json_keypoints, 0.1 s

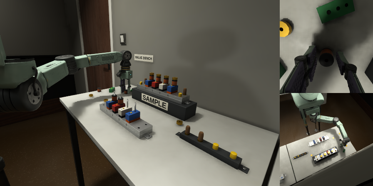R 806 237 875, 0 0 -100, 26 -97 0, 40. Base. Camera 249 -551 1175, 63 71 -32, 75 -66 1
{"arm": {"points": [806.7, 236.7, 995.0, 798.7, 265.9, 875.0, 814.1, 207.5, 875.0]}, "base": [0.0, 0.0, 0.000]}

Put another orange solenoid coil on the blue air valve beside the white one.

{"arm": {"points": [806.7, 236.7, 994.9, 802.1, 252.8, 874.9, 810.6, 220.5, 874.9]}, "base": [0.1, -0.1, 0.000]}
